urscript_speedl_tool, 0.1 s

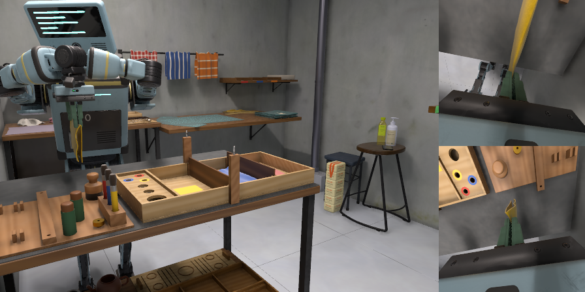R -457 153 1052, 0 100 0, -87 0 -49, 3. L -551 153 1224, 0 100 0, -87 0 -49, 3. Base. Camera 377, 0 21 98, 100 1 0

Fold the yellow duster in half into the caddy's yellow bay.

speedl(in_tool([0.000, 0.000, 0.000, 0.00, 0.00, 0.00]), a=5) # right
rq_move(255) # right
speedl(in_tool([0.000, 0.000, 0.000, 0.00, 0.00, 0.00]), a=5) # left
rq_move(253) # left
set_base([0.109, 0.028, 0.29])
